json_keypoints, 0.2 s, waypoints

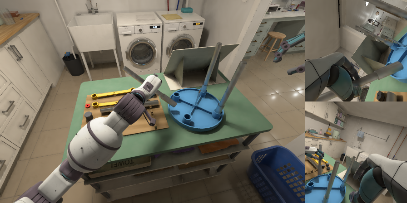R 698 -434 352, 11 38 -92, 75 57 33, 41, tips 21 27 153, 30 88 155, 6 89 154. L 727 68 170, 72 12 -68, -64 50 -59, 18, tips 21 -39 153, 30 -77 154, 6 -77 155. Base. Head 6 46. Camera 199 8 618, 69 7 -72, 10 -99 0
{"right": {"points": [684.6, -479.2, 462.3, 675.2, -450.9, 342.2, 720.8, -416.3, 362.1], "thumb": [21.4, 27.4, 153.3], "index": [29.7, 88.2, 154.6], "middle": [5.9, 88.6, 154.3]}, "left": {"points": [640.8, 53.8, 252.4, 715.2, 77.1, 159.3, 739.2, 58.2, 181.3], "thumb": [21.3, -39.1, 152.6], "index": [29.7, -77.2, 154.1], "middle": [6.1, -77.0, 154.5]}, "base": [0.0, 0.0, 0.000], "head": [0.101, 0.799]}

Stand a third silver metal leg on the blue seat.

{"right": {"points": [684.9, -479.5, 462.3, 675.6, -451.1, 342.2, 721.2, -416.6, 362.1], "thumb": [21.6, 27.4, 153.3], "index": [29.7, 88.0, 154.2], "middle": [5.9, 88.2, 154.4]}, "left": {"points": [646.2, 32.0, 260.5, 735.1, 51.3, 181.4, 746.8, 36.1, 194.2], "thumb": [23.3, -61.1, 144.9], "index": [29.9, -64.4, 149.4], "middle": [6.5, -68.5, 151.4]}}
